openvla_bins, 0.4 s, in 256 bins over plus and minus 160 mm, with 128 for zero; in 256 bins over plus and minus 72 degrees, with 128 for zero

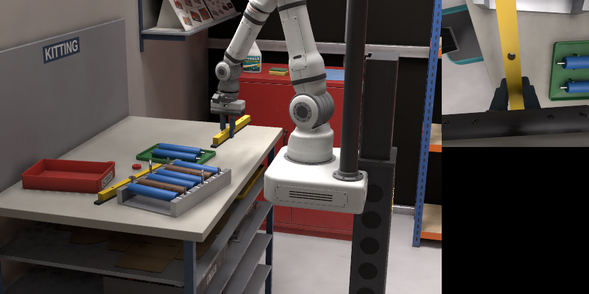R 23 -45 2290, -1 95 30, -93 -12 35, 20. Base. Camera 780, 0 -95 -30

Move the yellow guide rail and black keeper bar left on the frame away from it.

147 115 182 128 125 127 20 128 128 128
